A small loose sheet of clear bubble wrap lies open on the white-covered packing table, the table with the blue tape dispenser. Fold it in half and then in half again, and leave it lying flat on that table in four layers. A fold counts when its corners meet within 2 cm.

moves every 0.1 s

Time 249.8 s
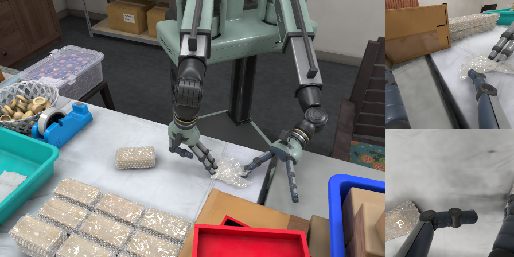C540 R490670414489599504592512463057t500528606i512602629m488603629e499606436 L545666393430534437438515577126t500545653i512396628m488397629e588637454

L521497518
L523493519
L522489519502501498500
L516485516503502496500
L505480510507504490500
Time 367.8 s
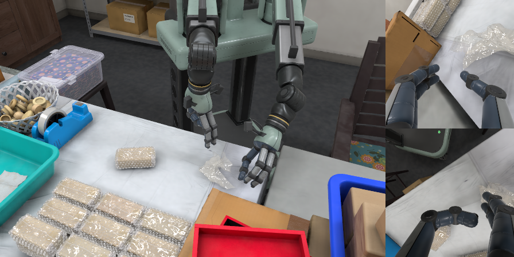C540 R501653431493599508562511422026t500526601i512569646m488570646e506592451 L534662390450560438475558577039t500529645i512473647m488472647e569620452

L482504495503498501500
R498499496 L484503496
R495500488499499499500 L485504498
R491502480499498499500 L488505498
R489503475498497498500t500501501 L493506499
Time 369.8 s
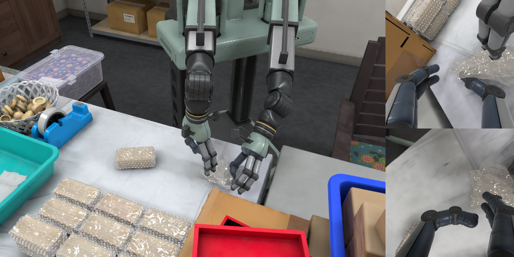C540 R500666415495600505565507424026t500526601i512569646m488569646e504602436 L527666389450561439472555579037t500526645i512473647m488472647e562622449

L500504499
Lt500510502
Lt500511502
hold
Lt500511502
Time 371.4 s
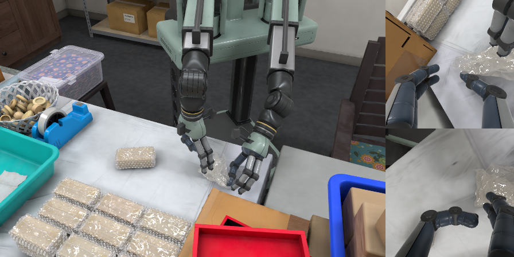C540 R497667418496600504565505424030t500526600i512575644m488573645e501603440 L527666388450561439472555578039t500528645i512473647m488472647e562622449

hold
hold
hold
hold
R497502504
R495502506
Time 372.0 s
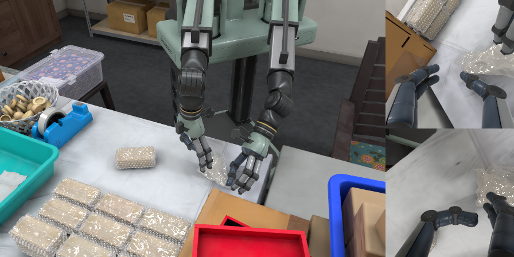C540 R496667420496600504565505424031t500527602i512576644m488573645e501603442 L527666388450561439472555578039t500528645i512473647m488472647e562622449

R493502507
R493502508
R493502508
R493503508
R494504506 Lt500513503
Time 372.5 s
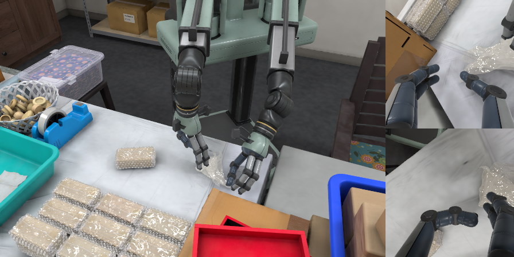C540 R494667422496600504565505424031t500527602i512576644m488573645e499603444 L527666388450561439472555578039t500528645i512473647m488472647e562622449

R496506505
R497507503
R498508503 Lt500512502
R498508502
hold
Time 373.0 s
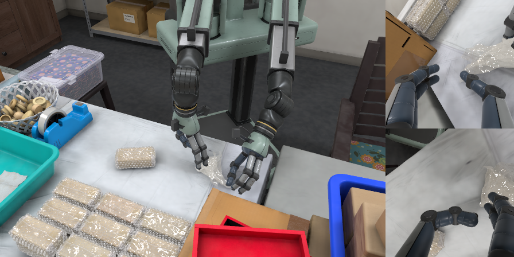C540 R493667423497600503565504424033t500527602i512579643m488575644e498603446 L527666388450561439472555578039t500529646i512473647m488472647e562622449

hold
hold
Rt500501501 Lt500511501
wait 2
L500502500
L501496500
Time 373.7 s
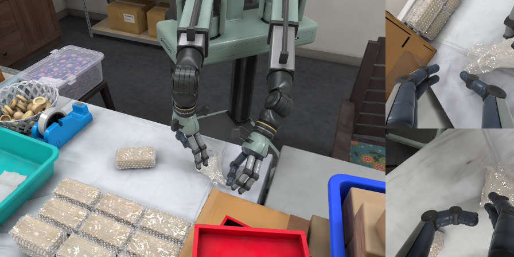C540 R493668423497600502565503424032t500527603i512579643m488575644e497604446 L527666388450561439472555578039t500529645i512473647m488472647e562622449

L502491500
L503487500
R499504501 L508484499t500506501
R501503501504501503500 L514483498t500499500
R502501500504502503500 L520483497t500492499
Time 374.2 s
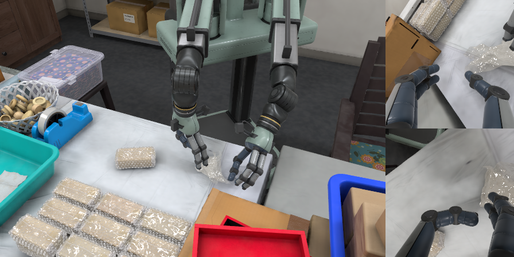C540 R493667423497600503565504424032t500527603i512578643m488575644e498603446 L530660388450562439473556578048t500537647i512473647m488472647e564618449

R502500500503503503500 L523483496t500491499
R503500498503501502500 L519486497
R502500497503499502500 L513491498
R502501495503496502500
R502501493502493502500
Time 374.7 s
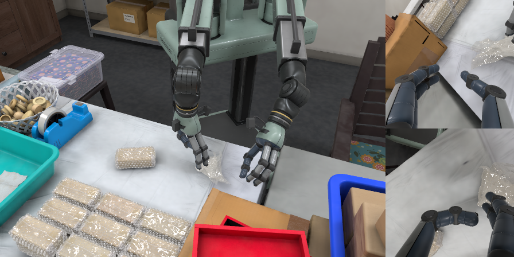C540 R494667422497600504565505424028t500527603i512574645m488571646e499603444 L535656387450562439473556578040t500530646i512473647m488472647e569614449

R502502492502491502500
R502502491502490502500
R502503491502489502500t500500499
R503503491502489502500
R503503491501489501500t500499499
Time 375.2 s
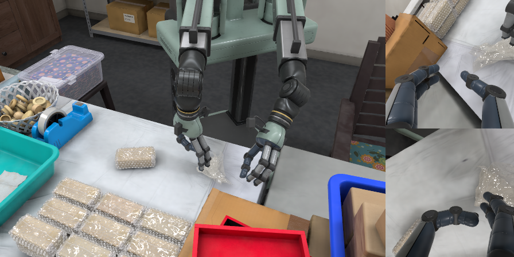C540 R495666418496600504575506434024t500528602i512571646m488568647e499603441 L535656387450561439473556578040t500530646i512473647m488472647e570614449

R503503491501489501500
R503503491502489502500t500500501
R504503491502489502500t500500501
R504503491502489502500t500499498
R504503491501488502500t500499497
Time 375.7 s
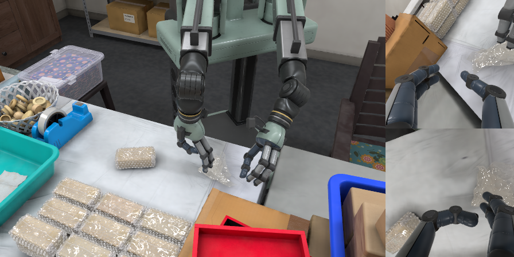C540 R496666415496600503584505445025t500526601i512570646m488568647e500603438 L535656387450561439473556578040t500530646i512473647m488472647e570614449

R504503491501488502500
R504503491501488502500
R504503492501491502500
R503503495501494502500t500501501
Rt500501502
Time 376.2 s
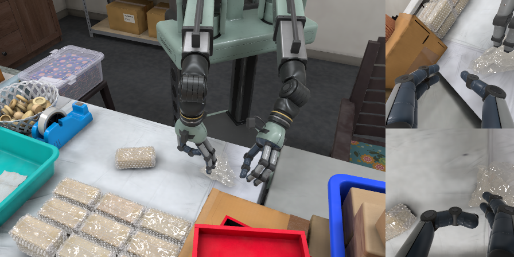C540 R497666412495600502590505456025t500526600i512570646m488567647e501603436 L535656387450562439473556578040t500530646i512473647m488472647e570614449

Rt500501503
hold
hold
L494501498498503497500
Rt500499498 L488502497496505495500
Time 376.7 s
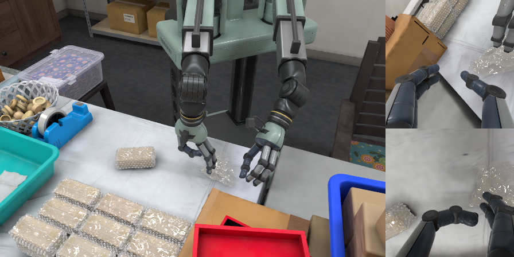C540 R497666412495600502590505457024t500527602i512570646m488567647e501603435 L535656387450562439475557578040t500530646i512473647m488472647e569614449

Rt500499497 L483503496494507493500
L482504496494507493500
L483505497495507494500
L485506499496505495500
Rt500500501 L488508501
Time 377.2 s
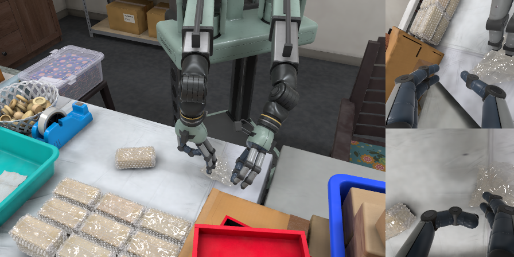C540 R497666412495600502590505457025t500526600i512570646m488567647e501603435 L528658386450562439487564576040t500530646i512473647m488472647e564616447

L491510502
Rt500501503 L494510502
Rt500501504 L497510501
Rt500501503 L499510501
Rt500500499 L500510501
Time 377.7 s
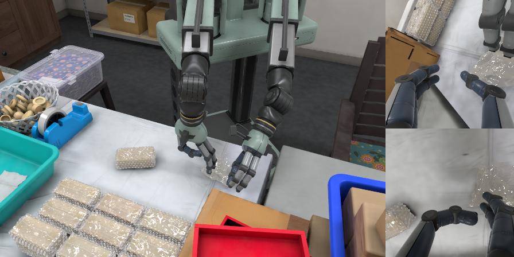C540 R497666412495600502590505457024t500527604i512570646m488567647e501603435 L526662387450561439487565575040t500529646i512473647m488472647e561619448

L501509502500501500500
L502507503
L504504505
L504502506t500501500
L505501507
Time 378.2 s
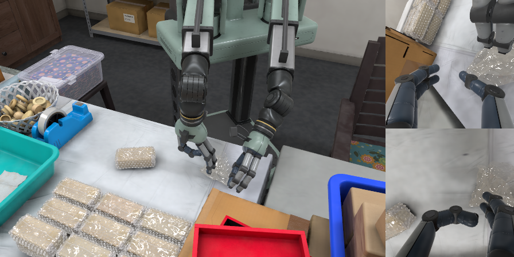C540 R497666412495600502590505457024t500527602i512569646m488567647e501603435 L526665388450561439488565575037t500526645i512473647m488472647e562621449

Rt500499498 L505501507t500503500
Rt500499497 L506501507t500504500
L505501507t500505501
L505501507
L504502506t500506501
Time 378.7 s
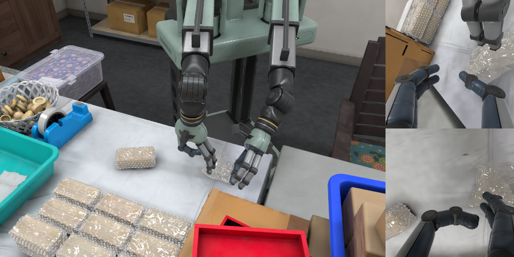C540 R497666412495600502590505457025t500526599i512569646m488568647e501603435 L528665391450561439488565575037t500526645i512473647m488472647e564621452

Rt500500501 L504503504t500506501
L502505502
Rt500501502 Lt500507502
Lt500508502
Lt500509502
Lt500510502
Lt500511502
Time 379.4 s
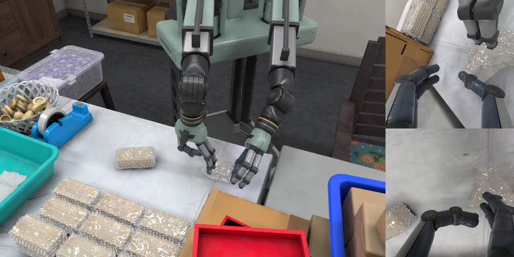C540 R497666412495600502590505457024t500527601i512569646m488568647e501603435 L528665392450561439488565575036t500525645i512473647m488472647e564622453

Rt500500502 Lt500512502
R501499500t500500501
R500491502501502502500t500499498 Lt500513502
R500484504501504502500 Lt500514502
R500480507501507502500
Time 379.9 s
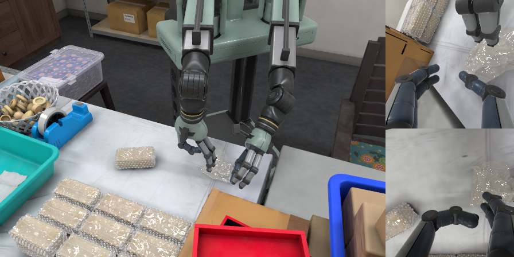C540 R496664413494600503589506455026t500526600i512569646m488569647e501601436 L528665392450561439488565575037t500526644i512473647m488472647e564622453

R500482510501510501500 Lt500514503
R501486515501513501500 Lt500515503
R502492519501515500500t500500501 L501504501
R502495521500517500500t500501501 Lt500515502
R502498518500515500500 Lt500515502
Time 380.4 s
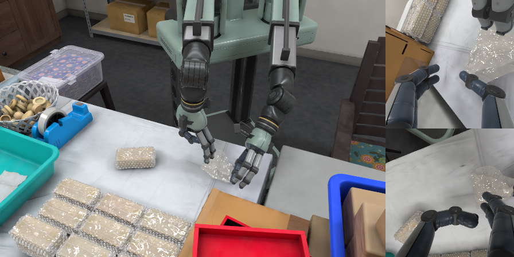C540 R497659419494600504579507439025t500526600i512569647m488569647e502597441 L529665392450561439487565575038t500527645i512473647m488472647e564621453

R501499512 Lt500516502
hold
hold
Rt500500501 Lt500517502
Rt500500502
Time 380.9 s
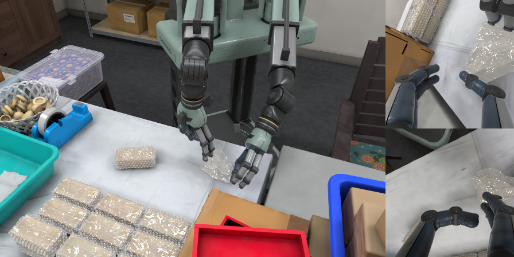C540 R497659421494600505575507434025t500527601i512569647m488569647e502597444 L529665392450561439487565575038t500527645i512473647m488472647e564622453

hold
R499501496501496501500t500499498 Lt500518502
R497503492502493502500
R497507492502493503500
R497511495
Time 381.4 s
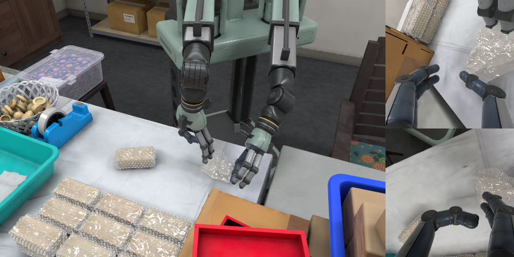C540 R496661420492600506578510439026t500526599i512569647m488569647e502598441 L529665392450561439487565575038t500527645i512473647m488472647e564622453

R498514499501498501500
R499514500t500500501
R499513501t500501502
R499512501
R498512501
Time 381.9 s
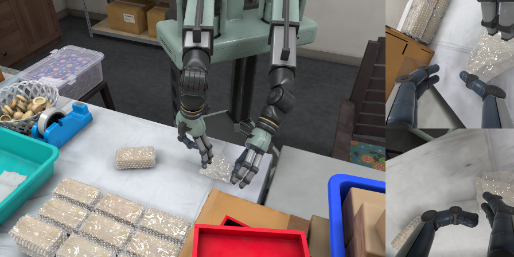C540 R495665420492600506579510440026t500527601i512570646m488570646e502602441 L529665392450561439487565575038t500528645i512473647m488472647e564622453

R498512502
Lt500517501
hold
hold
hold
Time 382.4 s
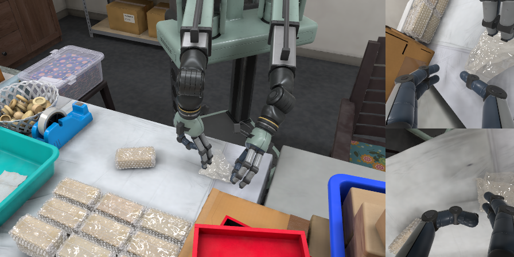C540 R495667420495600504579507439028t500527601i512572645m488572645e500603442 L529665392450561439487565575039t500528645i512473647m488472647e564622453

R501495499t500500499
R501484497
R500482493 Lt500516502
R498485490
R497496491
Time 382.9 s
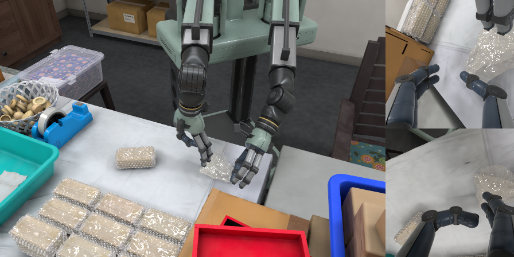C540 R495662418492600506579510440025t500527600i512569646m488570646e501600440 L529665392450561439487565575039t500528644i512473647m488472647e564622453

R497506494
R497512498 Lt500516503
R498513500t500500501
R498513501t500500502
R498512502
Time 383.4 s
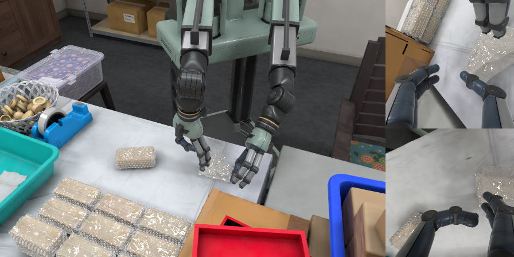C540 R494666417492600506579510440026t500527602i512570646m488570646e500602438 L529665392450561439487565575039t500528645i512473647m488472647e564621453

R498511502t500500499 Lt500515502
Rt500500499
R500505500
R501499500
R502490499
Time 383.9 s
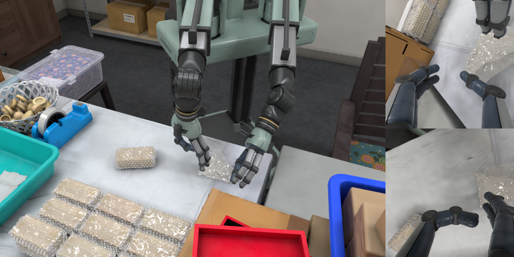C540 R493666418494600505579508439028t500527601i512572645m488572645e499603440 L529665392450561439487565575039t500528645i512473647m488472647e564622453

R503483500 Lt500515502
R507481505502499503500
R511483512501498502500
R515489517501497501500 Lt500514502
R515495519
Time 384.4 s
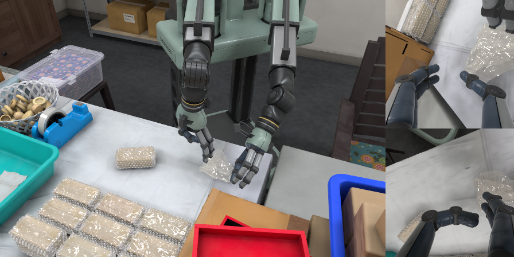C540 R497660421491599506580511441025t500527601i512569646m488570646e502598442 L529665392450561439487565575039t500528645i512473647m488472647e564621453

R512503514500498500500
R506510509500499500500t500500501
R503514504t500500502
R501515502
R500513501t500499498
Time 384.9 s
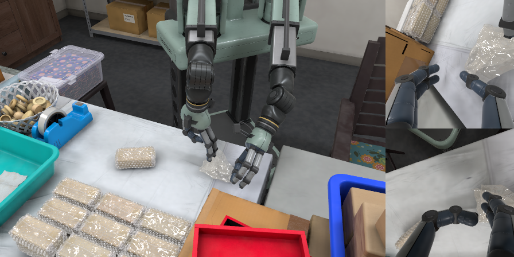C540 R499664425491599506581511442025t500527603i512569646m488570646e505601446 L529665392450561439487565575038t500528645i512473647m488472647e564621453

R499512501 Lt500514501
R499511502
R498511502
R499510501t500500501 Lt500514502
hold
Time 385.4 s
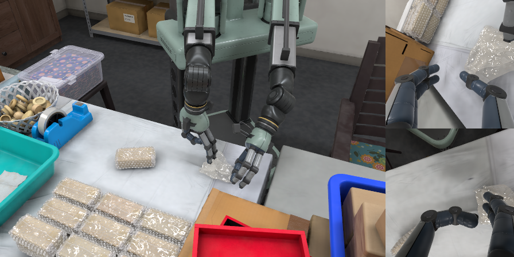C540 R498667425493600504581508442028t500526601i512571646m488572645e504603447 L529665392450561439487565575038t500528645i512473647m488472647e564622453

hold
hold
R500503500502500502500t500500499 L501497500
R501500500501500501500 L502489499
R501499500501500501500 L504484498
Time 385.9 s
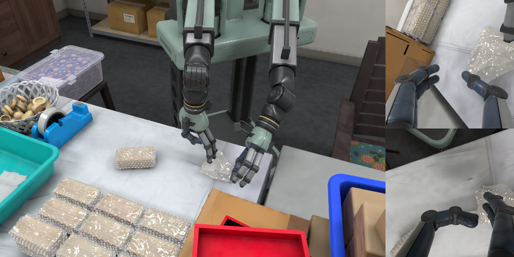C540 R498666425495600503581506442028t500526600i512571646m488572645e503603448 L529663392450561439488565575044t500534646i512473647m488472647e564621453

L507481497
L513480494t500504501
L518481494t500495500
L524484499499501499500t500490499
R500500500 L527489507498502498500t500490499
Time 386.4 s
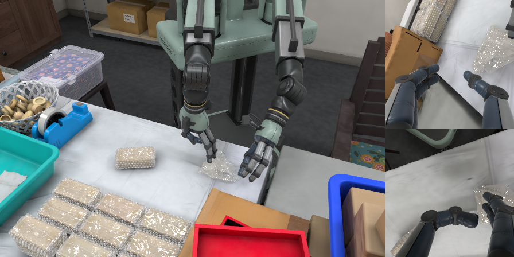C540 R498666425495600503581506442027t500526600i512570646m488571646e503602448 L535656391450562439489565575044t500534646i512473647m488472647e568614452

R500496500 L529495518495502499500
R500491500502500502500 L528500526492503501500
R500487500503500503500 L524506534488503504500
R500483502503500503500 L518510536486503507500
R501480507502501502500 L512509528488502506500
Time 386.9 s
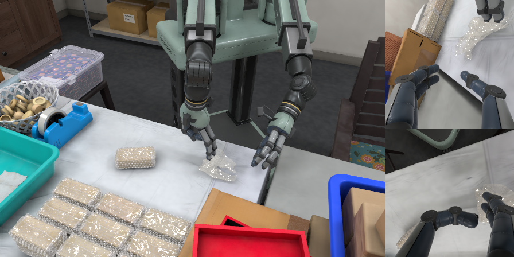C540 R498662425492600506581510442026t500526600i512570646m488570646e504600447 L544657402445551434489574566040t500530646i512473647m488472647e579618464

R501477513501502501500
R501475517
R501475518500502500500
R501482514
hold
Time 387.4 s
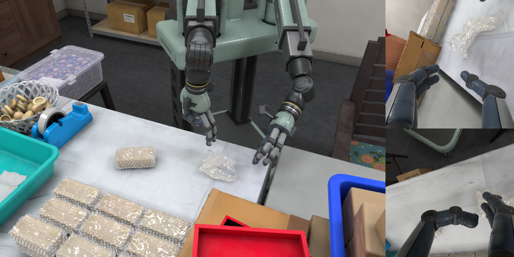C540 R499653431492600506579510440026t500526600i512569646m488570646e504593452 L545658404444547432488577563040t500530646i512473647m488472647e581622470

R500496503501501500500
R500498501
hold
L501499500
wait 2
L501499500
L501499500
hold
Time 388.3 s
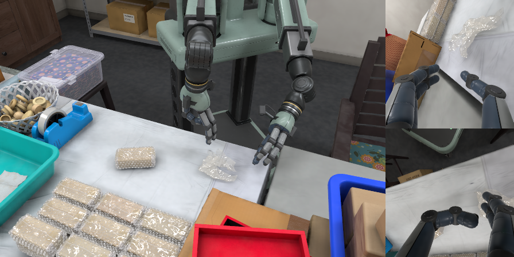C540 R498653432492599507579510440026t500526600i512569646m488570646e504592453 L546658404444547432488577563040t500530646i512473647m488472647e581622470

hold
R496501490500499501500
R491503481499498501500
R488504473499497501500
R487505471499497500500
R489509474500497500500
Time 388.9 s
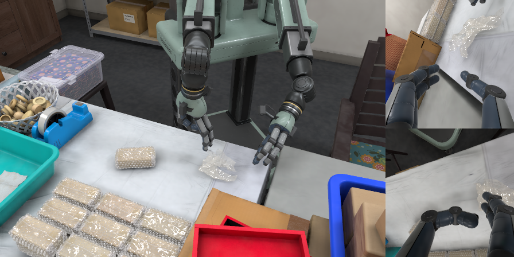C540 R495654425491599506580511442026t500526600i512569646m488570646e502593446 L546658404444547432488577563040t500530646i512473647m488472647e581622470

R492513478500497500500
R495517483500497500500
R497518486500497500500
R499518491
R501517494
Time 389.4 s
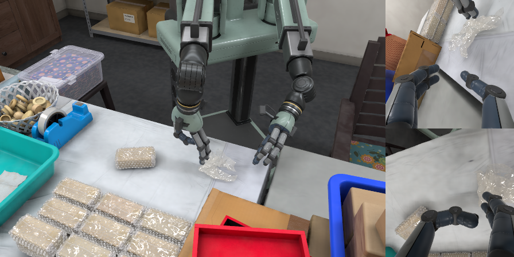C540 R493661417491599506583511445026t500526600i512569646m488570646e500598439 L546658404444547432488577563040t500530646i512473647m488472647e581622470

R501515498
R501514499
R501512500
R501510500
R503507500
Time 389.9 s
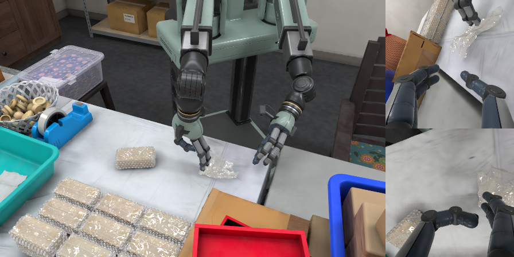C540 R493666417492600505583510445026t500526600i512570646m488570646e500602438 L546658404444547432488577563040t500530646i512473647m488472647e581622470

R506506499
R508505498
R509504497
R510504497
R510504497
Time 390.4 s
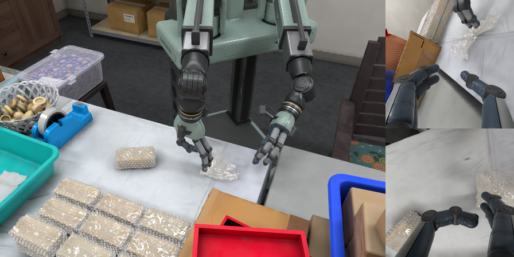C540 R495666416493600504583508445024t500526600i512567647m488568647e501602438 L546658404444547432488577563040t500530646i512473647m488472647e581622470

R511504498t500500501
R510504498t500501502
R508504498t500501501
Rt500500499
Rt500499498
